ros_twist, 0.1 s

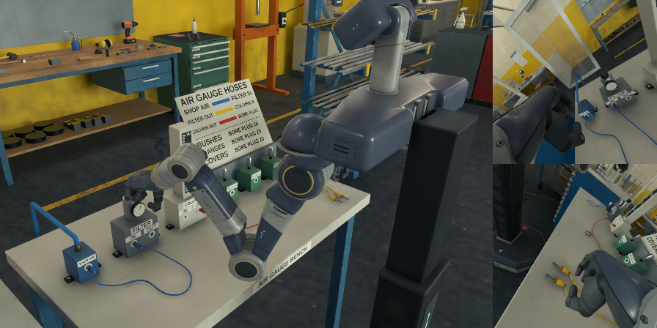R 357 -476 64, -8 2 -100, 15 99 0, 10, tips 17 29 106, 17 65 108, 7 44 74, -10 41 66, -21 39 59. L 467 358 273, 25 5 -97, -95 -17 -26, 12, tips 17 -28 107, 18 -66 108, 7 -44 74, -10 -40 66, -21 -39 59. Base. Camera -357 899 850, 59 -68 -43, -75 -66 1

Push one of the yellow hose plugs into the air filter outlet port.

right_twist: {linear: {x: -0.025, y: 0.011, z: -0.145}, angular: {x: 0.00, y: 0.01, z: 0.08}}
right_gripper: {position: 0.010}
right_thumb: {thumb_x: 0.000, thumb_y: 0.000, thumb_z: 0.000}
right_index: {index_x: 0.000, index_y: 0.000, index_z: 0.000}
right_middle: {middle_x: 0.000, middle_y: 0.000, middle_z: 0.000}
right_ring: {ring_x: 0.000, ring_y: 0.000, ring_z: 0.000}
right_little: {little_x: 0.000, little_y: 0.000, little_z: 0.000}
left_twist: {linear: {x: 0.000, y: 0.000, z: 0.000}, angular: {x: 0.00, y: 0.00, z: 0.00}}
left_gripper: {position: 0.012}
left_thumb: {thumb_x: 0.000, thumb_y: 0.000, thumb_z: 0.000}
left_index: {index_x: 0.000, index_y: 0.000, index_z: 0.000}
left_middle: {middle_x: 0.000, middle_y: 0.000, middle_z: 0.000}
left_ring: {ring_x: 0.000, ring_y: 0.000, ring_z: 0.000}
left_little: {little_x: 0.000, little_y: 0.000, little_z: 0.000}
cmd_vel: {linear: {x: 0.000, y: 0.000}, angular: {z: 0.00}}
